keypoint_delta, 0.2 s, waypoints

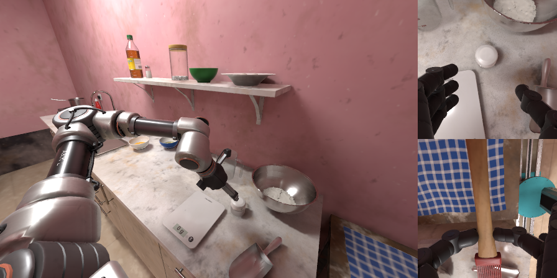R 437 356 61, 2 100 2, -61 3 -79, 16, tips 0 -19 129, 23 87 141, 0 14 130, -23 78 145. L 57 384 400, 42 85 33, 63 0 -78, 75, tips 0 47 145, 23 -46 147, 0 -46 147, -23 -47 147. Base. Head 37 25. Camera 635, 0 43 90, 100 0 0

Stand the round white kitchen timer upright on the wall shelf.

R500500500492500488510500511t500503498i500501499m500494497r500500500 L505511514503500483510500500t500503500i500498500m500498500r500498500 B500500500
